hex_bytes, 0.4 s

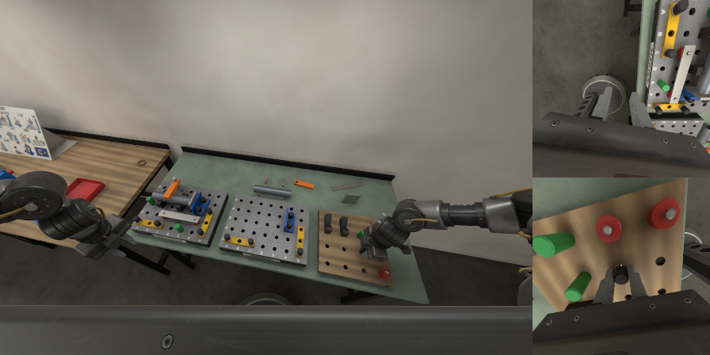R 400 756 222, 0 100 0, -19 0 -98, 24. L -449 584 184, 0 100 0, 42 0 91, 32. Base. Head 0 51. Camera 811, 0 78 63, 100 0 0

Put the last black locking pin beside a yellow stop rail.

801801790800800800EB0800800800800800800B5C800800800800800
